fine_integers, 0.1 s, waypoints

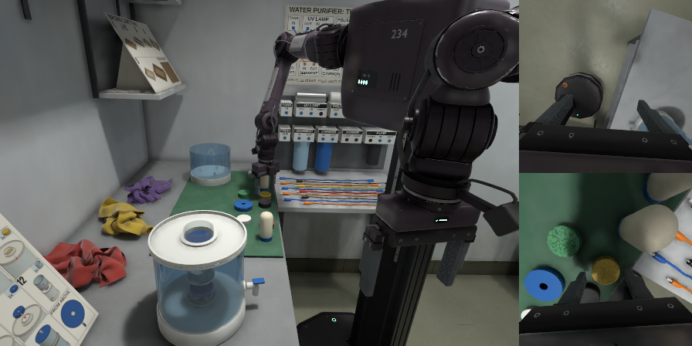R 123 -481 809, 0 0 -100, -99 -12 0, 65. L 382 298 1048, 0 0 -100, 94 -33 0, 110. Base. Camera 726 469 1322, -48 -80 -36, -86 50 3
12304,-48075,80866,-23497,20828,84,6528,38248,29837,104817,25646,18135,-86,11000,0,0,0

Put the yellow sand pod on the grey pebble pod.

12304,-48075,79466,-23492,20832,62,6528,38218,29850,104817,25730,18062,-64,11000,-6,-49,3
